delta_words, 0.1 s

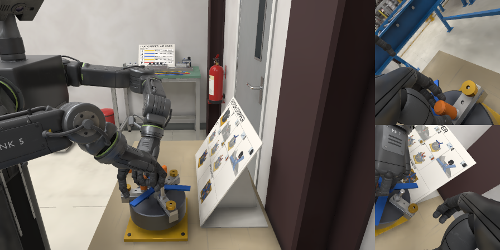R -101 331 455, 0 100 0, 90 0 44, 51, tips 13 7 104, 20 71 105, 5 71 105, -8 34 55, -18 33 50. L -126 401 596, 0 100 0, 25 0 97, 19, tips 12 -21 104, 20 -54 105, 2 -53 105, -8 -36 47, -18 -35 43. Base. Camera 542, 0 38 93, 100 1 0

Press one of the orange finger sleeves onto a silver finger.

R right 0 open 1t499500500i500500500m500501499l501500499 L up 9 open 26t500512500i500484500m502484500r500503504l500502503 B500500500
